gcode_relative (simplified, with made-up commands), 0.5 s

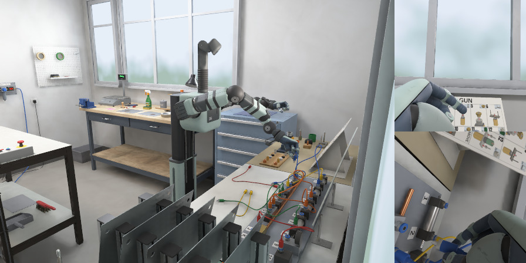R 636 -19 148, 48 -55 -69, 76 65 0, 0, tips 14 31 104, 14 51 105, 5 38 53, -8 36 47. L 449 384 315, 55 -72 -41, -82 -36 -45, 16, tips 13 -19 104, 13 -60 105, 5 -36 62, -8 -33 56. Base. Camera 983 -1405 632, -55 80 -25, 82 57 -1

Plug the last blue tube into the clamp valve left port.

T1 G91 G1 X13.8 Y3.3 Z-45.5 A0.0 B0.0 C0.0 S0.0
T2 G91 G1 X0.0 Y0.0 Z0.0 A0.0 B0.0 C0.0 S16.4
